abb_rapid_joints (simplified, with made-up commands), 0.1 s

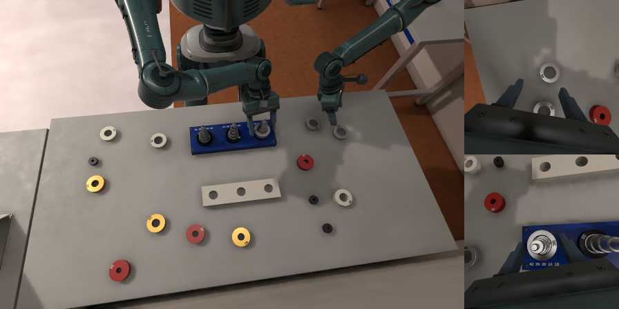R joints 79 -5 -113 107 -137 83 113, 339 101 58, 49 10 -87, 17 -98 -1, 67. L joints 87 75 -123 137 -141 87 134, 316 364 78, 25 43 -87, 87 -50 1, 71. Torso joints 465. Base. Camera 729 -79 787, -39 8 -92, 13 99 3
T_ROB_R: MoveAbsJ [78.7,-5.1,-112.8,106.8,-136.7,82.7,113.3], v10, fine, tool0;
T_ROB_R: g_MoveTo 66.8;
T_ROB_L: MoveAbsJ [87.1,74.5,-122.9,137.2,-141.4,86.9,134.2], v10, fine, tool0;
T_ROB_L: g_MoveTo 71.4;
Set_torso [464.8];
Set_base [0.0,0.0,0.0];

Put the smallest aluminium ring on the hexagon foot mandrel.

T_ROB_R: MoveAbsJ [79.6,-4.8,-110.8,107.7,-134.6,84.4,113.6], v80, fine, tool0;
T_ROB_R: g_MoveTo 71.8;
T_ROB_L: MoveAbsJ [86.2,71.7,-122.2,137.6,-140.6,88.5,136.8], v150, fine, tool0;
Set_base [-0.1,0.0,0.0];
